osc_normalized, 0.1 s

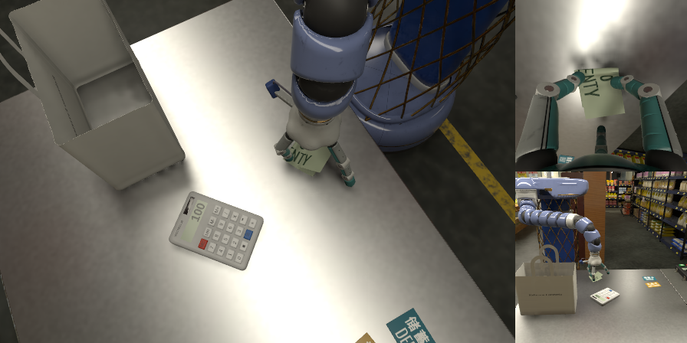R 679 364 18, 1 0 -100, -98 19 -1, 89, tips 0 -36 151, 21 13 147, -84 49 139. Camera 871 581 671, -13 -32 -94, -88 47 -4

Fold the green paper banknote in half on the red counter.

[0.001, 0.006, -0.013, 0.010, -0.056, 0.000, -0.27, 0.000, 0.000, 0.000, 0.000, 0.000, 0.000, 0.000, 0.000, 0.000]
